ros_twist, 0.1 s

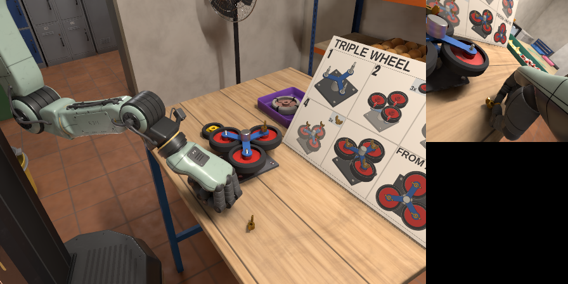R 526 -300 847, 6 -4 -100, 80 -60 7, 0, tips 22 44 129, 25 64 131, 8 52 89, -13 48 80. Camera 476 -818 1377, 8 82 -57, 98 -16 -9

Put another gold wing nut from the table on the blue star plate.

twist: {linear: {x: -0.003, y: 0.002, z: 0.117}, angular: {x: 0.00, y: -0.01, z: 0.09}}
gripper: {position: 0.000}
thumb: {thumb_x: 0.000, thumb_y: 0.010, thumb_z: -0.005}
index: {index_x: 0.000, index_y: -0.010, index_z: -0.005}
middle: {middle_x: 0.000, middle_y: 0.000, middle_z: 0.000}
ring: {ring_x: 0.000, ring_y: -0.005, ring_z: -0.010}
